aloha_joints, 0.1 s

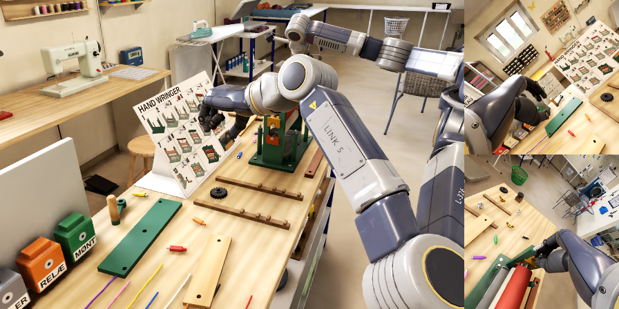R joints 15 91 -71 35 36 -101 85, 686 -302 225, 0 0 -100, 28 -96 0, 0, tips 15 42 124, 25 54 126, 6 51 125, -10 41 59, -22 41 53. L joints 88 79 -61 117 67 -64 25, 489 356 313, 43 0 -90, -90 0 -43, 24, tips 15 -27 124, 23 -66 125, 6 -67 125, -10 -40 66, -21 -39 60. Torso joints 607. Base. Camera 61 836 600, 56 -68 -47, -77 -63 0
[1.534, 1.380, -1.063, 2.034, 1.163, -1.112, 0.436, 0.26, 0.015, -0.027, 0.124, 0.023, -0.066, 0.125, 0.006, -0.067, 0.125, -0.010, -0.040, 0.066, -0.021, -0.039, 0.060, 0.267, 1.589, -1.232, 0.610, 0.636, -1.756, 1.478, 0.00, 0.015, 0.042, 0.124, 0.025, 0.054, 0.126, 0.006, 0.051, 0.125, -0.010, 0.041, 0.059, -0.022, 0.041, 0.053, 0.607, 0.000, 0.000, 0.000]

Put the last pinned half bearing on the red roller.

[1.532, 1.380, -1.064, 2.031, 1.162, -1.111, 0.436, 0.26, 0.015, -0.027, 0.124, 0.023, -0.067, 0.125, 0.006, -0.067, 0.125, -0.010, -0.041, 0.065, -0.021, -0.039, 0.060, 0.261, 1.587, -1.232, 0.599, 0.637, -1.752, 1.474, 0.00, 0.016, 0.047, 0.123, 0.023, 0.049, 0.124, 0.006, 0.049, 0.124, -0.010, 0.041, 0.059, -0.021, 0.041, 0.054, 0.607, 0.000, 0.000, 0.000]
